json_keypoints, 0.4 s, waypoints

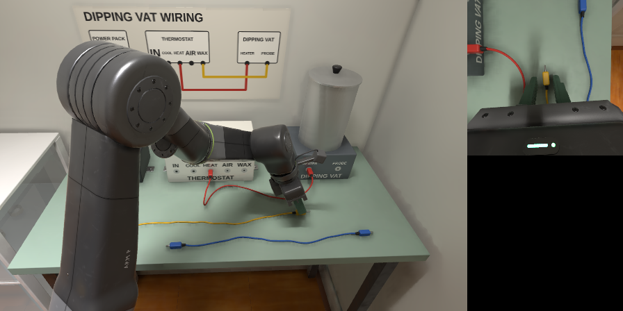R 585 -201 38, 24 -35 -91, -83 -56 0, 28. Camera 43 -270 593, 71 35 -61, 45 -89 2
{"arm": {"points": [556.9, -159.9, 146.8, 604.9, -188.1, 37.9, 565.4, -214.8, 37.8]}}

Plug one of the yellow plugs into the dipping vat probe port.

{"arm": {"points": [557.2, -161.2, 126.6, 605.9, -189.6, 18.0, 566.2, -216.2, 17.6]}}
